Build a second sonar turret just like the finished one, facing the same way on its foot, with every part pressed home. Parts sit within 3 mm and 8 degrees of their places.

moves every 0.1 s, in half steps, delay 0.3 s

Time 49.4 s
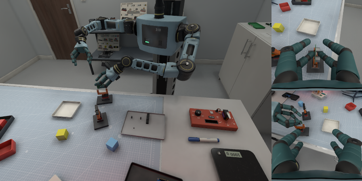C539 R410596456509557418401500488075t519454631i519546631m481546631r481454631e427569574 L440618423418556490487499599029t519522631i519477631m481488630r481511630e560595414

L502508500
L502508500
L500506500
L500504500500500502500
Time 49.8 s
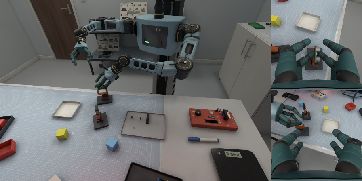C539 R410596456509557418401500488075t519454631i519546631m481546631r481454631e427569574 L440619422423563492485494599029t519522631i519477631m481488630r481511630e558594414

L500504500501500506500
L504506501499500512500
L506508501499500516500
L508510502499500516500
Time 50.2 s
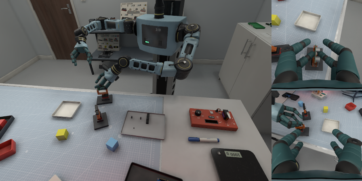C539 R410596456509557418401500488075t519454631i519546631m481546631r481454631e427569574 L440621422423563492485494599029t519522631i519477631m481488630r481511630e557594415

L508506502499500512500
L506504501
L504500501499500504500
hold
